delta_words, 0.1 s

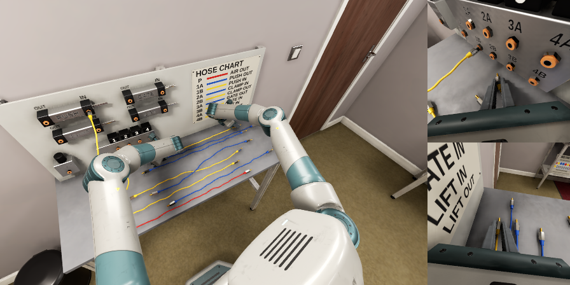R 202 846 886, 61 71 36, 51 0 -86, 14. L -309 849 592, -69 71 15, 21 0 98, 12. Base. Camera 868, 5 75 65, 100 -6 0

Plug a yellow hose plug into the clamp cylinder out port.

R right 2 away 1 tipaway 0 close 14 L left 2 down 3 near 1 tipaway 0 close 12 B500500500
